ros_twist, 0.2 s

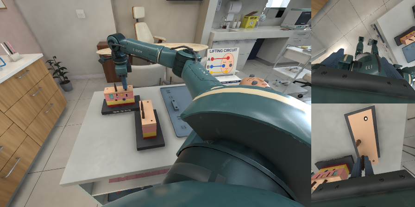R 547 -402 1031, 0 0 -100, 75 -66 0, 10. L 257 131 1387, 0 0 -100, 0 -100 0, 110. Base. Head -52 40. Camera 82 -67 1370, 47 -60 -64, -79 -62 0

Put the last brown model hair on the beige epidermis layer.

right_twist: {linear: {x: -0.001, y: -0.001, z: -0.022}, angular: {x: 0.00, y: 0.00, z: 0.00}}
right_gripper: {position: 0.000}
left_twist: {linear: {x: 0.000, y: 0.000, z: 0.000}, angular: {x: 0.00, y: 0.00, z: 0.00}}
left_gripper: {position: 0.110}
cmd_vel: {linear: {x: 0.000, y: 0.000}, angular: {z: 0.00}}
head: {pan: 0.00, tilt: 0.00}
